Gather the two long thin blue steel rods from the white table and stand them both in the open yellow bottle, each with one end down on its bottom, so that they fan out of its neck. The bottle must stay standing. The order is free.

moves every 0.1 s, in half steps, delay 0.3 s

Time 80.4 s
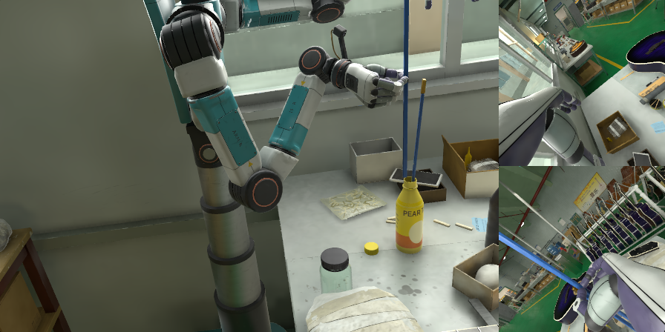C526 R573576485598510485483515403000t517539603i520554602m507532570r492528565l483531557e485626482 L615550545500600500400500498093t515510622i521397619m504395623r487394619l472398598e547548598

R503506503
R501508502
R498508501
R498508499
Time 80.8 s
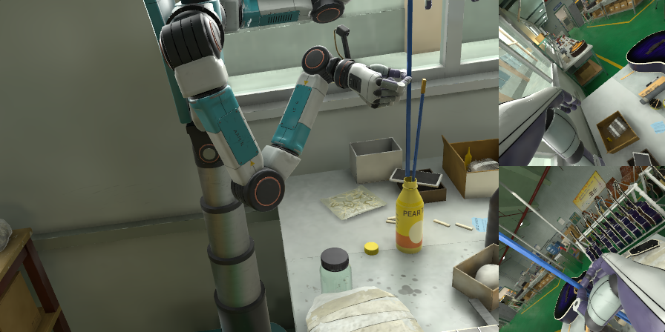C526 R575577486598510485483515403000t517539603i520554602m507532570r492528565l483531557e486626482 L615550545500600500400500498093t515510622i521397619m504395623r487394619l472398598e547548598

R499510498
R500510500
R498508501
R498508501
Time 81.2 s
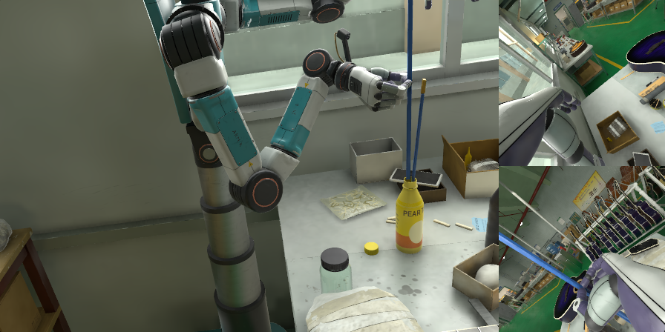C526 R575579486598510485483515403000t517539603i520554602m507532570r492528565l483531557e485626482 L615550545500600500400500498093t515510622i521397619m504395623r487394619l472398598e547548598

R498508501
R500510500
R500510500
R498508501
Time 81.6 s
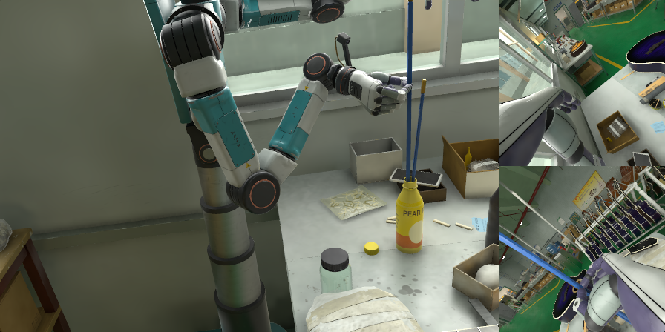C526 R575581486598510485483515403000t517539603i520554602m507532570r492528565l483531557e483626481 L615550545500600500400500498093t515510622i521397619m504395623r487394619l472398598e547548598

R498508501
R498508501e497500490
hold
R499500498
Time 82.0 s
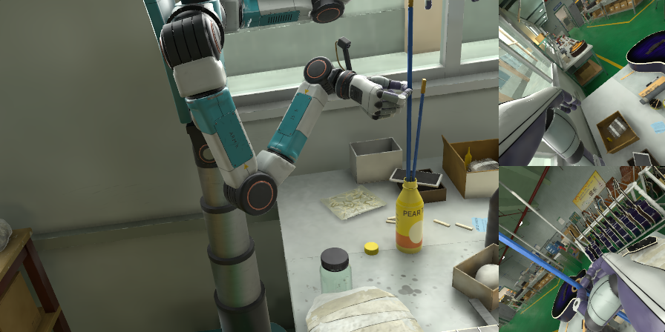C526 R575584486598510485483515403000t517539603i520554602m507532570r492528565l483531557e482627481 L616550545500600500400500498093t515510622i521397619m504395623r487394619l472398598e547548598

hold
hold
R499512502
R500526506498500501500
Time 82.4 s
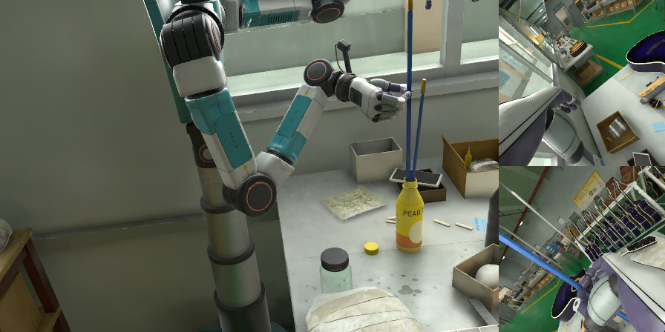C526 R575585486598510485483515403000t517539603i520554602m507532570r492528565l483531557e481627480 L615550545500600500400500498093t515510622i521397619m504395623r487394619l472398598e547548598

R502540512494500500500
R503550516490500501500
R502558514489500504500e481502487
R500566513489500504500e482502482
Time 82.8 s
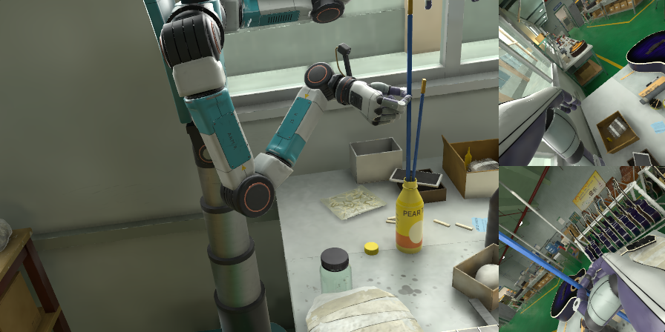C526 R575588486598510485483514402000t517539603i520554602m507532570r492528565l483531557e479627480 L615550545500600500400500498093t515510622i521397619m504395623r487394619l472398598e547548598

R499568504492500502500
R499568498496498501500
R498566494
R496566493
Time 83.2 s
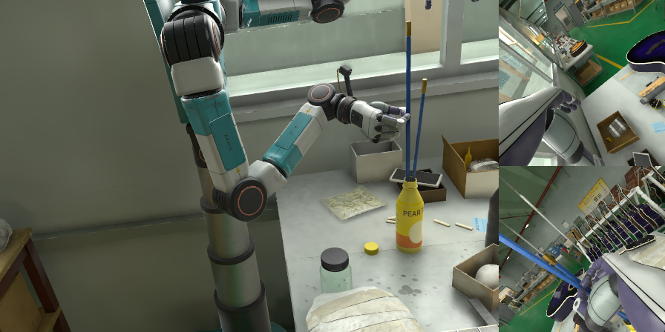C526 R576601489598510483483506402000t517539603i520554602m507532570r492528565l483531557e475628477 L615550545500600500400500498093t515510622i521397619m504395623r487394619l472398598e547548598

R496558493
R498548494e495500491
R498536494e500500492
R499522496e497500497
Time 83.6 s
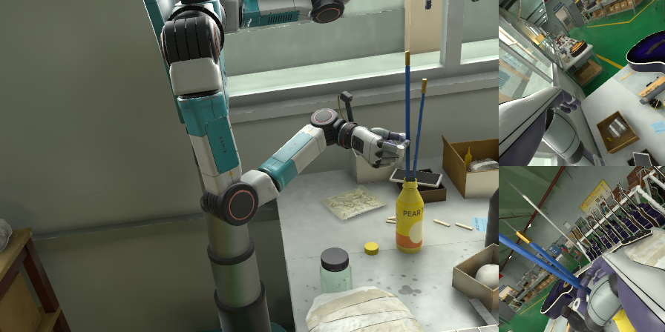C526 R576614489598510484484504401000t517539603i520554602m507532570r492528565l483531557e470628475 L615550545500600500400500498093t515510622i521397619m504395623r487394619l472398598e547548598

R498510499e498498501
hold
hold
hold
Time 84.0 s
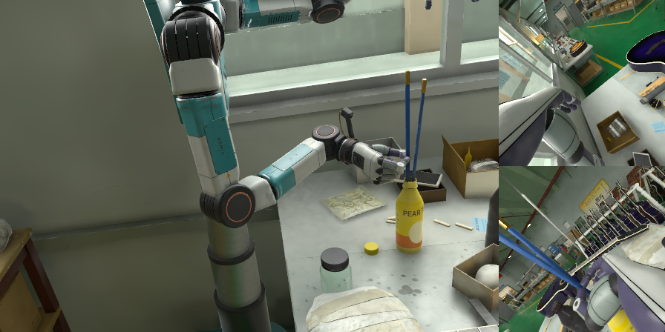C526 R575624487598510484484504401000t517539603i520554602m507532570r492528565l483531557e469628473 L616550545500600500400500498093t515510622i521397619m504395623r487394619l472398598e547548598

hold
R500498500
hold
R502498499
hold
Rt504516490i503486488
R498498501
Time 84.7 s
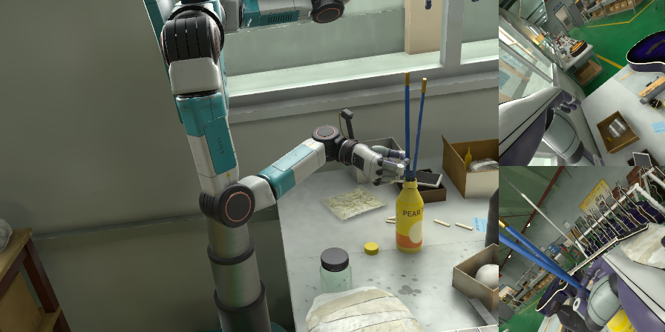C526 R575625487598511484484504401000t517539603i520554602m507532570r492528565l483531557e469628473 L615550545500600500400500498093t515510622i521397619m504395623r487394619l472398598e547548598

hold
R498502501
R498506499
R499508498
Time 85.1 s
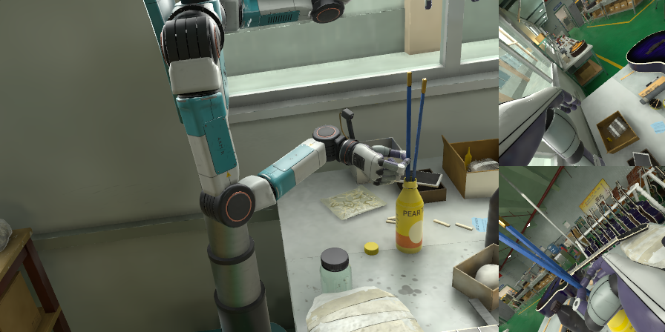C526 R575625487598511484484504401000t517539603i520554602m507532570r492528565l483531557e469628473 L615550545500600500400500498093t515510622i521397619m504395623r487394619l472398598e547548598

R499508498
R500508500
R498510501
R498498501
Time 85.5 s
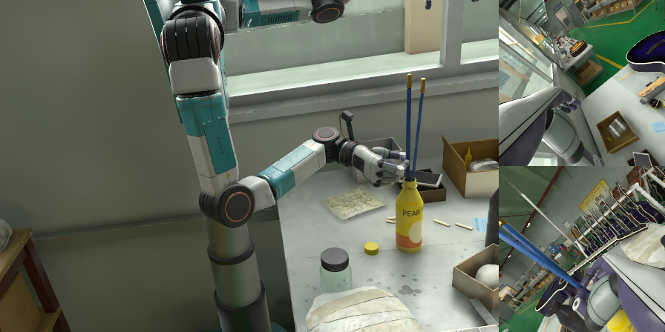C526 R575626487598511484484504401000t518539603i520554602m507532570r492528565l483531557e468628473 L615550545500600500400500498093t515510622i521397619m504395623r487394619l472398598e547548598

hold
hold
hold
hold
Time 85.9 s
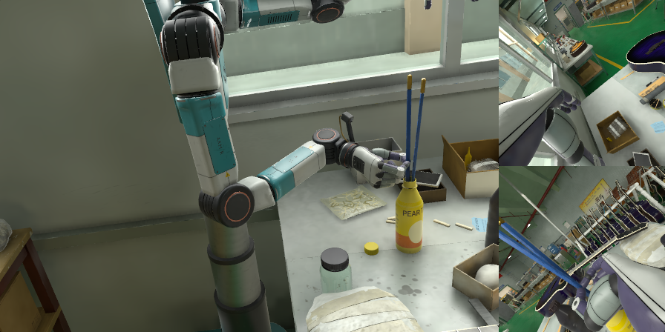C526 R575627487598511484484504401000t518539603i520553602m507532570r492528565l483531557e468628473 L615550545500600500400500498093t515510622i521397619m504395623r487394619l472398598e547548598

hold
Rt502509495i502492494r500500499
Rt500501500i500499500r500500499
Rt500499500i500501500r499500500l499500500
Rr499500500l500500499
Rt500499499r500500499l501500500
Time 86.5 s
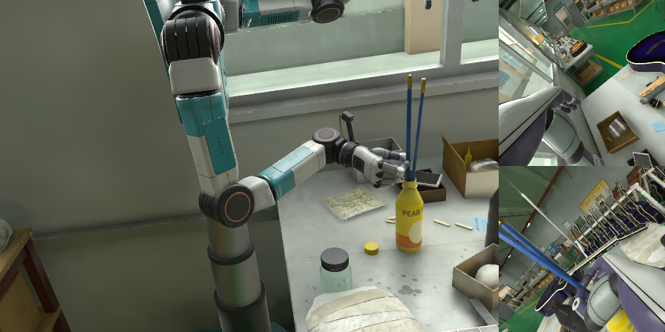C526 R575626487598511484484504401000t518539604i520554602m507532570r492528565l483531557e468628473 L615550545500600500400500498093t515510622i521397619m504395623r487394619l472398598e547548598

Rt500499500i500501500r501500500l501500500
Rt500495500i500504501
Rt500491499i499510502m500501507r500500504l500500502
Rt500489501i498513503m500501506r499502509l499500508
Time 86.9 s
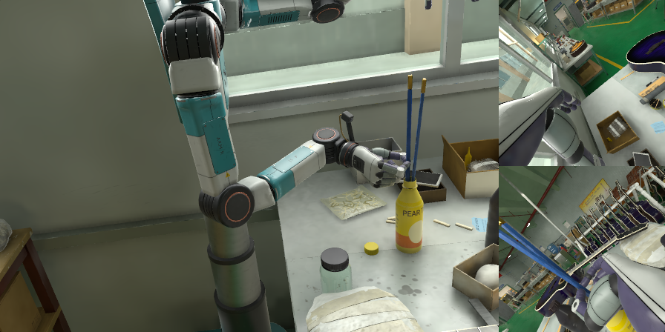C526 R575626487598511484484504401000t518537604i520555602m507532570r492528565l483531556e468628473 L615550545500600500400500498093t515510622i521397619m504395623r487394619l472398598e547548598

Rt499492500i498510502m500502511l500499509
Rt500497500i499505501m499503510r499502508l500501509
Rm499503509l500502507
R494498502t500501500m500502506
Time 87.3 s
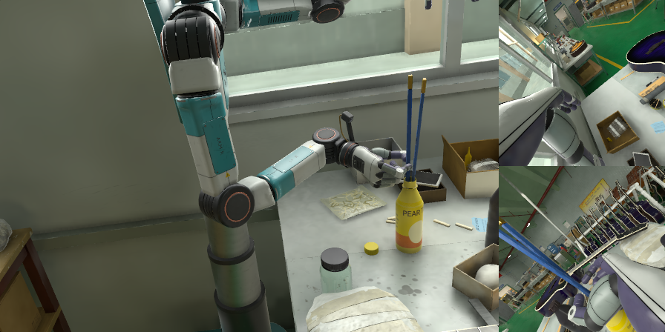C526 R575627487598511484484504401008t518527604i518567605m507533575r492529571l483531561e468628473 L615550545500600500400500498093t515510622i521397619m504395623r487394619l472398598e547548598

R484498503m500501503r500501501
R469496501l500500502
R455494495
R444488488
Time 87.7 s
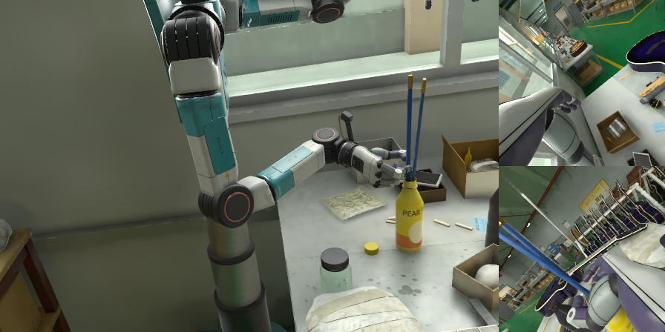C526 R574626487598511484484504401012t518526604i518570605m506536586r491531577l482532569e468628473 L616550545500600500400500498093t515510622i521397619m504395623r487394619l472398598e547548598

R439482479
R441476472e455488462
R453476469
R466480471
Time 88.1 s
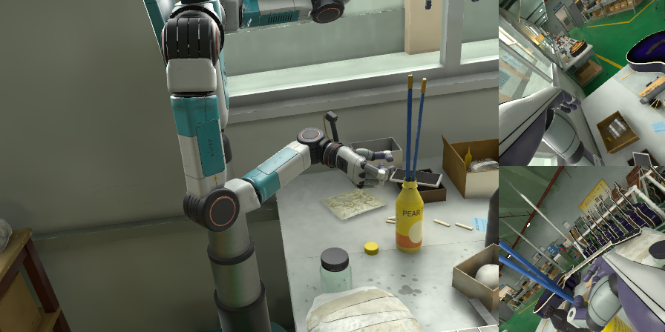C526 R566625486598511484484504401012t517526604i518570605m506536586r492532578l482532570e460627470 L615550545500600500400500498093t515510622i521397619m504395623r487394619l472398598e547548598

R479484479
R488490487
hold
hold
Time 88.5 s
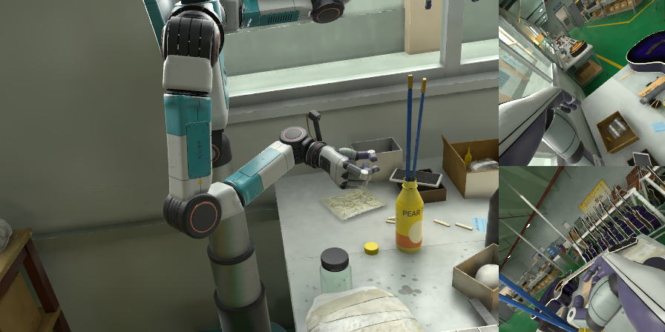C526 R554620479598511484484504401012t517526604i518570605m506536586r492532578l482532570e451625462 L615550545500600500400500498093t515510622i521397619m504395623r487394619l472398598e547548598

hold
hold
hold
hold
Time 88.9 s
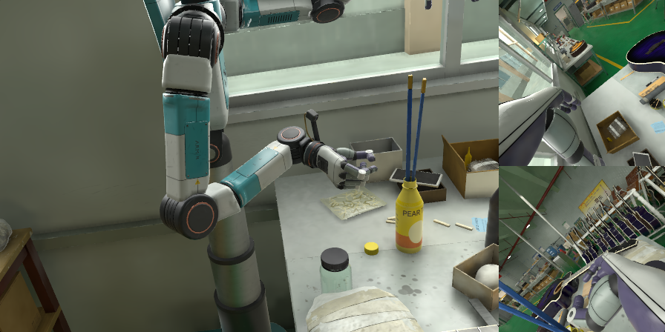C526 R553619478598511484484504401012t517526604i518570605m506536586r492532578l482532570e449624461 L615550545500600500400500498093t515510622i521397619m504395623r487394619l472398598e547548598

hold
hold
hold
hold
